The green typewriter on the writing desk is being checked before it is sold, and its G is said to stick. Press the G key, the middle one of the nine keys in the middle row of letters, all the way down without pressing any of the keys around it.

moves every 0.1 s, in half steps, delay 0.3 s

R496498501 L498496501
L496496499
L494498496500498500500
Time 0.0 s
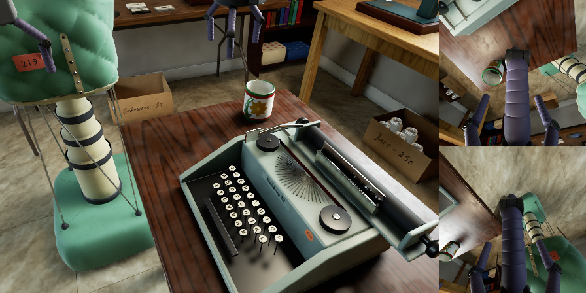C541 R418558356499600502410500457102e358443389 L508565408500600499409500458102e474443463

R498496501 L490498491500494500500
R498496501 L486500484500490500500
L481498477500486500500
L478498467500484500500
L475500458499480498500
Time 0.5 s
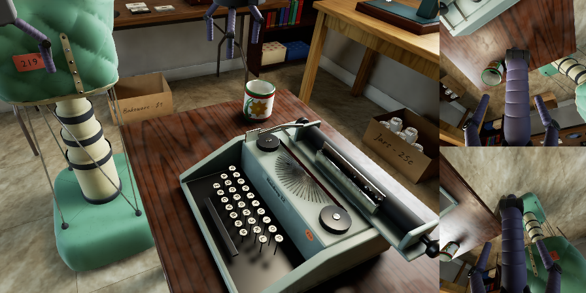C541 R418558356499600502410500457102e358443389 L508565407500600500410499456102e474444462

L472502450499476498500
L469506441500472500500
L467508435500468500500
L469508430500466500500
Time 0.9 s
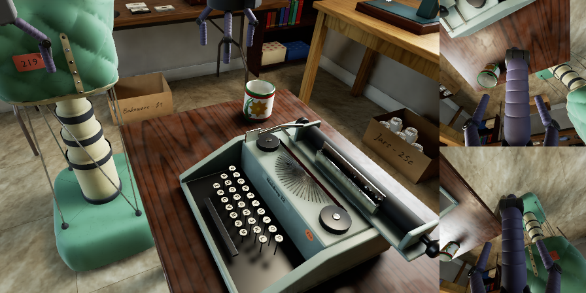C541 R418557356499600502410500457102e358443389 L505565402500600500415500448102e474444459

L469508428500464500500
L471508423498462501500
L472512419498460501500
L475516416497458499500
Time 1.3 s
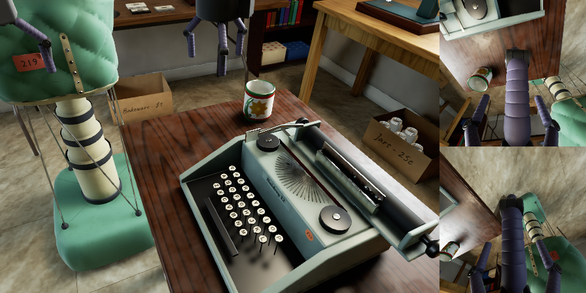C541 R418557356499600502410500457102e358443389 L499567390500600500427500432102e473448450

L478520412499458498500
L482524413499456498500
L486528412500456500500
L489530415500454500500
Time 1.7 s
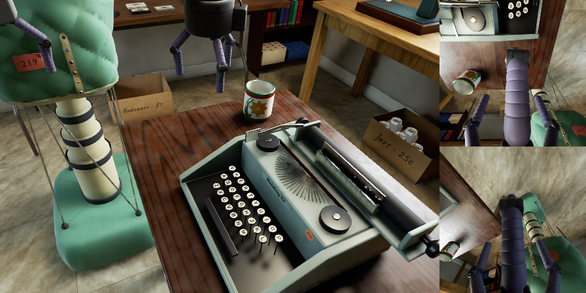C541 R418557356499600502410500457102e358443389 L496570378500600500441500419102e473452443

L492532416498456501500
L492534418497456499500
L496534421497456499500
L497536425499456498500
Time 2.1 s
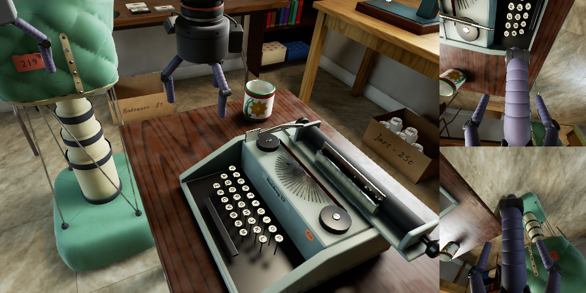C541 R418557356499600502410500457102e358443389 L494575363500600500466500406102e472462430

L502538432499456498500
L503538437499458498500
L504538446497460499500
L506538451498462501500
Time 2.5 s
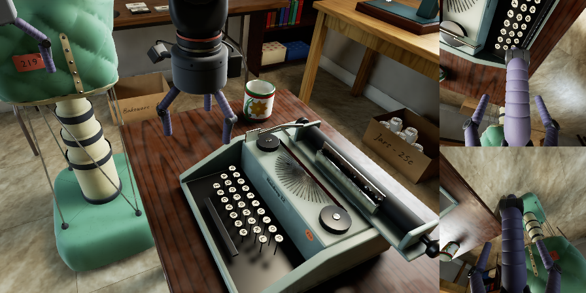C541 R418557356499600501410500457102e358443389 L493581351500600500486500401102e471470422

L509540459498464501500
L511538464498466501500
L509538471499468498500
L508536476499470498500
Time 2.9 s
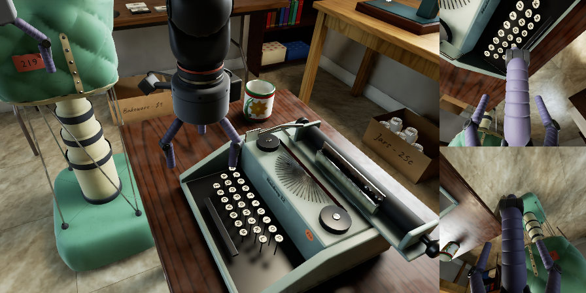C541 R418557356499600502410500457102e358443389 L494587342500600500509500400102e470481415

L508534480499474498500
L506528487499478498500
L506522492500482500500
L502516495500486500500
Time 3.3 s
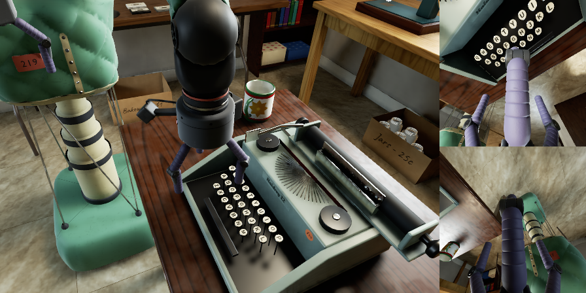C541 R418557356499600502410500457102e358443389 L496594337500600500526500403102e469490410

L503510497498490501500
hold
hold
hold
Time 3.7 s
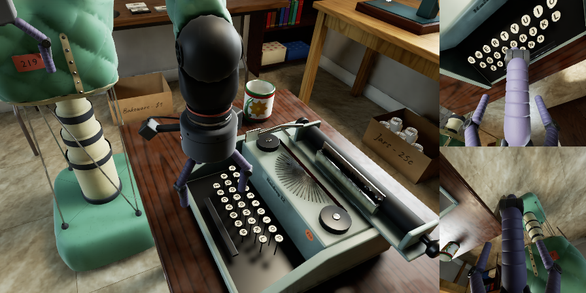C541 R418557356499600502410500457102e358443389 L497598335500600501536500407102e469497408

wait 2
L497496503
L495494504
hold
L495494504
hold
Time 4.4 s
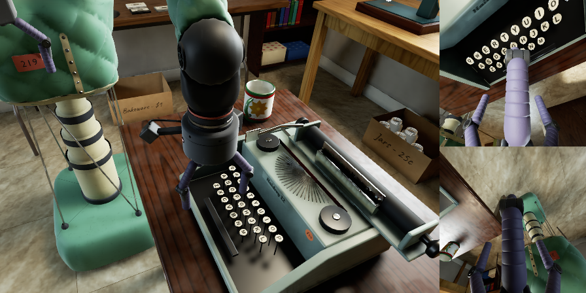C541 R418557356499600502410500457102e358443389 L498598335500600500537500407102e469497408

hold
hold
L499498503
L499502503
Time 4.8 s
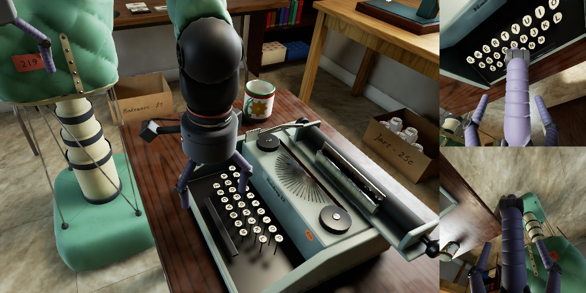C541 R418557356499600502410500457102e358443389 L497598335500600500537500407102e469497408

L499508503
L499516503
L499520503
L498522501
L498522501
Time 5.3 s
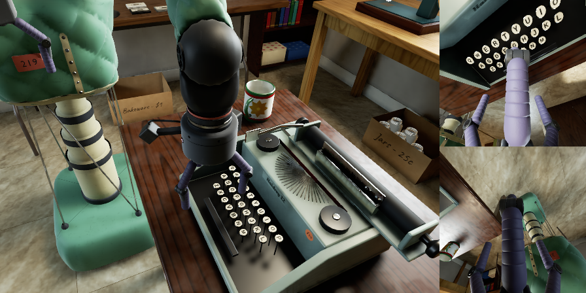C541 R418557356499600502410500457102e358443389 L497599335500600500537500407102e469497408

L498518501
L499516503
L499512503
hold
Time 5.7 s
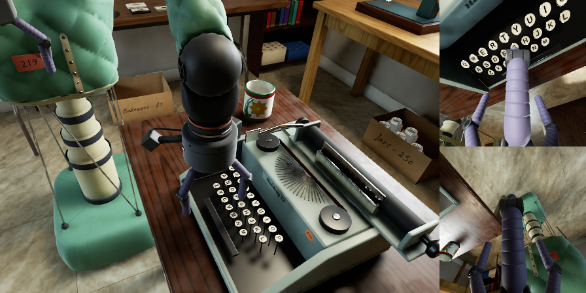C541 R418557356499600502410500457102e358443389 L498603335500600500537500407102e469500408

hold
hold
hold
hold
